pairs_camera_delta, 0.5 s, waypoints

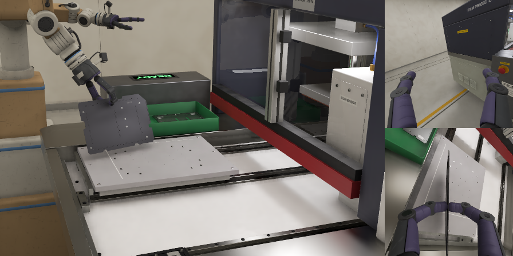R -222 -61 1534, 60 77 19, 51 -19 -84, 0, tips 0 -9 129, 0 5 128. L -249 -459 2396, 96 16 -22, -27 42 -87, 126, tips 0 75 146, 0 -74 147. Camera 1340, 1 -95 -30

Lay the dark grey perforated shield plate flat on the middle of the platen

R: position x=+92 y=+16 z=-62 rotation rx=-0.4 ry=+12.9 rz=+4.2 thumb thumb_x=+0 thumb_y=+12 thumb_z=-9 index index_x=+0 index_y=-17 index_z=-11 | L: position x=+0 y=+0 z=+0
